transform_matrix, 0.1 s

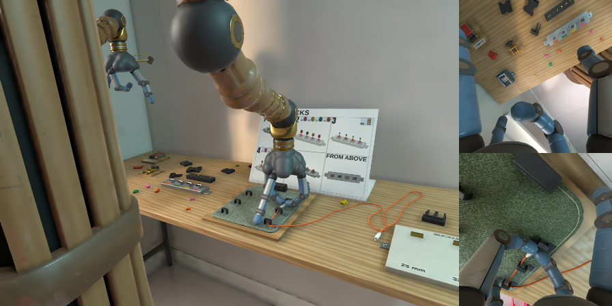R 472 -276 15, -1 0 -100, -39 -92 0, 1, tips 0 -9 162, 132 0 168, 0 11 162, -137 0 165. L 578 341 344, 0 0 -100, 0 -100 0, 195, tips 0 110 179, 144 0 159, 0 -110 179, 26 0 114. Base. Camera -325 -431 419, 89 36 -27, 36 -93 -8
right matrix: 0.922 -0.386 -0.005 0.472 -0.386 -0.922 0.003 -0.276 -0.006 -0.001 -1.000 0.015; gripper: 0.001; thumb: 0.000 -0.009 0.162; index: 0.132 0.000 0.168; middle: 0.000 0.011 0.162; ring: -0.137 0.000 0.165
left matrix: 1.000 0.000 -0.002 0.578 0.000 -1.000 -0.001 0.341 -0.002 0.001 -1.000 0.344; gripper: 0.195; thumb: 0.000 0.110 0.179; index: 0.144 0.000 0.159; middle: 0.000 -0.110 0.179; ring: 0.026 0.000 0.114
base: 0.000 0.000 0.000

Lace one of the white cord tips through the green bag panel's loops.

right gripper: 0.000; thumb: 0.000 -0.009 0.161; index: 0.133 0.000 0.168; middle: 0.000 0.010 0.162; ring: -0.138 0.000 0.165
left matrix: 1.000 0.000 -0.001 0.578 0.000 -1.000 -0.001 0.341 -0.001 0.001 -1.000 0.344; index: 0.146 0.000 0.158
